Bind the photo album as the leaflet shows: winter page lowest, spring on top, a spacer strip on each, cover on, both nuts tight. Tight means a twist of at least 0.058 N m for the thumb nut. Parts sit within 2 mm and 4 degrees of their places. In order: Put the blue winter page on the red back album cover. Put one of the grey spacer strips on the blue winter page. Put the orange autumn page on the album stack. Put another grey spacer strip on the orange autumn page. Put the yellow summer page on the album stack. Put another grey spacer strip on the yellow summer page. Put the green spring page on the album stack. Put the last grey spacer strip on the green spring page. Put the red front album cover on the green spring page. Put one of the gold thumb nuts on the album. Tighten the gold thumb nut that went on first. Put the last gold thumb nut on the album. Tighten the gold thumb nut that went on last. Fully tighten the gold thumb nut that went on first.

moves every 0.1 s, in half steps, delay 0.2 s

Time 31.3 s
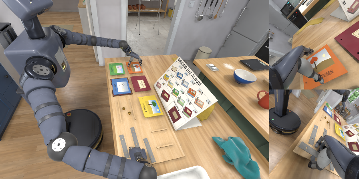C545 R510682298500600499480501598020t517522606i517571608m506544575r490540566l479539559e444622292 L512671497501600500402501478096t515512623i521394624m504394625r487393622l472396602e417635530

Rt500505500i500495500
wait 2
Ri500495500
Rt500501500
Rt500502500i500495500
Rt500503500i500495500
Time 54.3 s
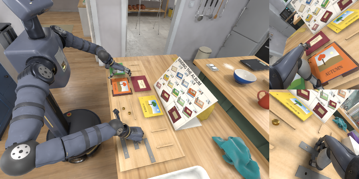C545 R512682329501600500597499526010t518528607i518563608m506544571r490540563l479539557e424609280 L483664441503600497402502478096t515535607i521371608m505370609r487370605l470376584e430646509

R495424526500494500500 L473490607501500502500e433478588
R487434553500486500500m500500497r500501498l500501498 L469490618e418468595
R475466592501472502500 L470488620502500501500e407460593
R468492618501462502500 L472490621e397454586
R467500625501454502500 L475488623502500501500e392444577
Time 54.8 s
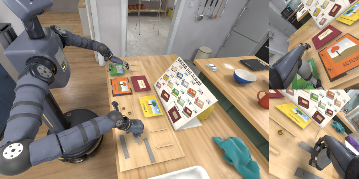C545 R509668337500600500594499533010t518529607i518563608m507544567r490540560l479540554e425608280 L476662466502600498402502478096t515535607i521371608m505370609r487370605l470376584e411640531

R468502627501450502500 L474488621
R466504629501446502500 L475486614
R467502631501444502500 L476488602501498502500
R471498632502442501500 L480490586
R473496631502442501500 L485494568502500499500
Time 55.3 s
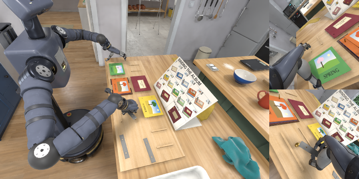C545 R501668368499600500574501567010t518529607i518563608m507544566r490541559l479541554e436621287 L470659495501600499402501479096t515535607i521371608m505370609r487370605l470376584e388627545

R475498629502442501500e577540585 L492496554502500499500
R472500628502444501500 L495498535
R472500626502444501500 L498498515
R468500627502446501500
R464500630502450499500
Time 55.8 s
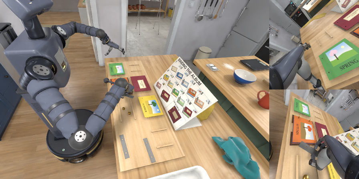C545 R493668402497600500529500596010t518529607i518563608m507544566r490541559l479541554e456634308 L466658511501600500402501478096t515535607i521371608m505370609r487370605l470376584e373615549

R464500628502456499500
R466500621502462501500
R472500605501472502500
R476500587500486500500 L500500500
R482504565502494499500
